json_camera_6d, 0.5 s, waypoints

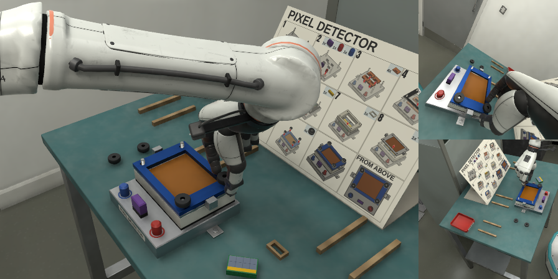R 26 65 788, 2 80 59, -40 -54 74, 21, tips 21 39 176, 21 100 177, 9 63 96, -15 59 85, -30 56 78. Base. Camera 611, -2 -81 -59
{"arm": {"position": [0.026, 0.065, 0.788], "rotation": [-0.917, 0.255, -0.306, -0.398, -0.537, 0.744], "gripper": 0.021, "thumb": [0.021, 0.039, 0.176], "index": [0.021, 0.100, 0.177], "middle": [0.009, 0.063, 0.096], "ring": [-0.015, 0.059, 0.085], "little": [-0.030, 0.056, 0.078]}, "base": [0.000, 0.000, 0.000]}

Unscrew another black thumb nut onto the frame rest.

{"arm": {"position": [0.022, 0.065, 0.790], "rotation": [-0.993, -0.059, 0.106, 0.121, -0.584, 0.803], "gripper": 0.022, "thumb": [0.021, 0.036, 0.177], "index": [0.022, 0.096, 0.178], "middle": [0.009, 0.062, 0.105], "ring": [-0.014, 0.057, 0.094], "little": [-0.030, 0.055, 0.084]}, "base": [0.000, 0.000, -0.001]}
